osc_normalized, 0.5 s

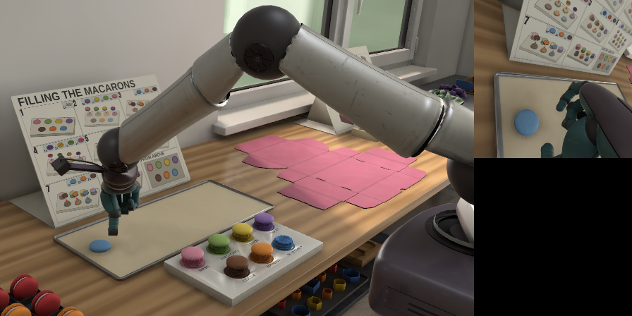R 707 132 54, 0 0 -100, 78 -63 0, 32, tips 16 14 108, 16 79 109, 7 43 74, -10 40 66, -22 39 60. Camera -111 797 599, 57 -74 -34, -77 -63 7

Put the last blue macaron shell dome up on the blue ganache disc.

[0.066, 0.039, -0.169, 0.000, 0.000, 0.000, 0.34, 0.000, 0.000, 0.000, 0.000, 0.000, 0.000, 0.000, 0.000, 0.000, 0.000, 0.000, 0.000, 0.000, 0.000, 0.000]
